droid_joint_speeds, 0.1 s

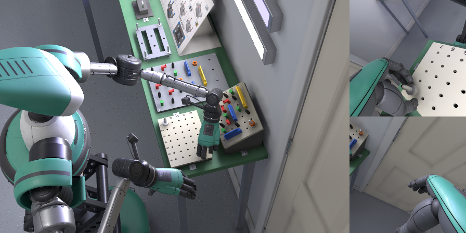R joints 101 84 -71 144 -99 87 -120, 351 -224 340, 0 0 -100, 100 0 0, 96, tips 15 -12 123, 21 106 124, 4 106 125, -13 107 122, -28 104 102. L joints 55 20 -56 60 88 -82 -84, 497 63 30, -1 0 -100, 36 93 0, 34, tips 15 -22 124, 24 -71 126, 7 -71 126, -10 -40 65, -22 -40 58. Torso joints 332. Base. Camera 336 -831 1652, 4 55 -84, 99 -14 -4

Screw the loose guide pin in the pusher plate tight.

[0.00, -0.02, 0.00, -0.01, -0.01, 0.01, 0.01, 0.00, 0.000, 0.000, 0.000, 0.000, 0.000, 0.000, 0.000, 0.000, 0.000, 0.000, 0.000, 0.000, 0.000, 0.000, 0.000, -0.54, 0.54, 0.10, 1.19, -0.91, 1.12, 2.44, 0.65, 0.000, 0.000, 0.000, 0.000, 0.000, 0.000, 0.000, 0.000, 0.000, 0.000, 0.000, 0.000, 0.000, 0.000, 0.000, 0.000, 0.000, 0.000, 0.00]
